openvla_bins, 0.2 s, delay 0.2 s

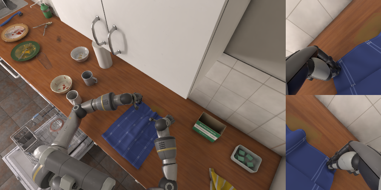R 160 186 1180, 2 50 86, 63 -68 38, 0, tips 13 39 105, 19 41 105, 5 39 104, -8 35 48, -18 34 44. L -29 54 1262, 2 51 86, -62 68 -39, 0, tips 13 -37 104, 21 -39 105, 4 -39 104, -8 -34 49, -18 -34 44. Camera 1125, -2 -51 -86

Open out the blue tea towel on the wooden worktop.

129 125 123 128 128 128 16 127 106 132 131 144 131 129 142 130 128 127 133 128 127 131 128 126 123 128 128 128 27 127 146 132 130 112 131 128 110 132 128 128 131 129 130 132
